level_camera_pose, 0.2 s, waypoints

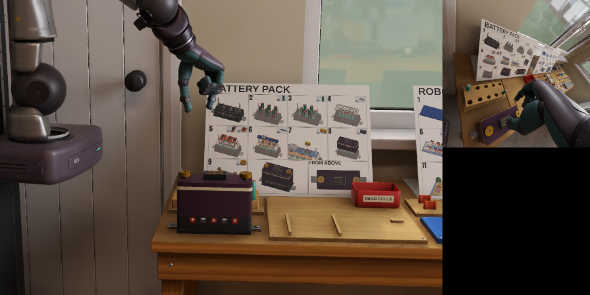R -44 222 1397, 0 100 0, 77 0 64, 25, tips 15 19 124, 15 75 125, 6 44 75, -10 40 66, -21 39 60. Base. Camera 475, 0 22 98, 100 -1 0
R489555599500600500577500564025t500500500i500500500m500500500r500500500l500500500 B500500500

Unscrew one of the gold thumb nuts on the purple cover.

R486559593500600500564500577026m500500499
